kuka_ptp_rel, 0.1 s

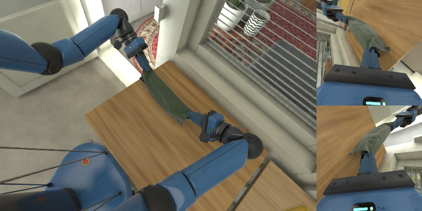R joints 12 28 63 57 -101 12, 588 -138 113, 0 84 -54, 31 52 80, 2. L joints 12 28 63 56 -101 12, 589 141 114, 0 -84 -55, -31 52 -79, 2. Torso joints 688. Base. Camera 293 -200 679, 35 27 -90, 76 -65 9

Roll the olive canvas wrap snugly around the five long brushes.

R: PTP_REL {A1 -0.05, A2 0.27, A3 0.50, A4 0.19, A5 -0.41, A6 3.46}
R: GRIP(0.2)
L: PTP_REL {A1 -0.01, A2 0.20, A3 0.65, A4 0.09, A5 -0.44, A6 3.51}
L: GRIP(2.6)
